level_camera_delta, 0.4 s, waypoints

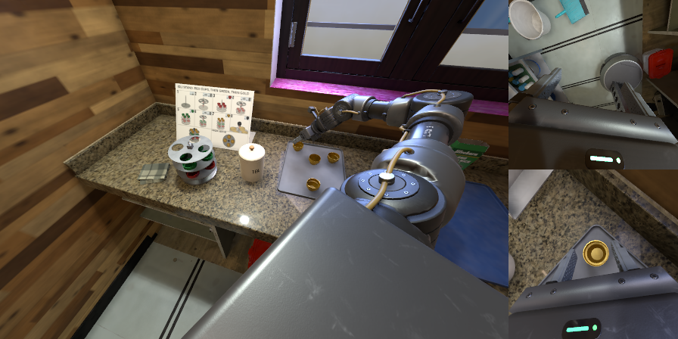R 233 524 704, -36 82 45, 78 0 62, 64. L -531 360 -183, 0 100 0, 73 0 68, 110. Base. Head -43 47. Camera 601, 0 73 68, 100 0 0

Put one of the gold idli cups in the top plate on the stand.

R500534500500500500500 L500500500 B500500500 E501500
